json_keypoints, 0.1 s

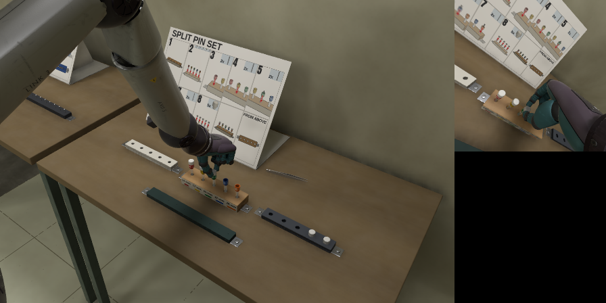R 639 180 74, 6 2 -100, 96 26 6, 3, tips 15 34 124, 16 59 125, 7 45 63, -10 43 56, -22 42 51. Base. Camera 181 -442 725, 50 62 -61, 78 -63 0
{"arm": {"points": [631.6, 178.3, 193.7, 628.1, 177.3, 73.3, 649.9, 183.2, 74.7], "thumb": [15.2, 34.3, 124.0], "index": [15.7, 58.7, 125.1], "middle": [6.7, 45.2, 63.0], "ring": [-10.0, 42.9, 56.0], "little": [-21.9, 41.8, 51.1]}, "base": [0.0, 0.0, 0.000]}

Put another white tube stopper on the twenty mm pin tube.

{"arm": {"points": [630.7, 178.2, 192.9, 628.2, 177.5, 72.5, 647.4, 182.7, 73.7], "thumb": [16.1, 48.6, 119.0], "index": [17.8, 44.5, 120.4], "ring": [-10.1, 43.2, 55.8], "little": [-21.5, 41.9, 51.2]}, "base": [-0.2, 0.0, 0.000]}
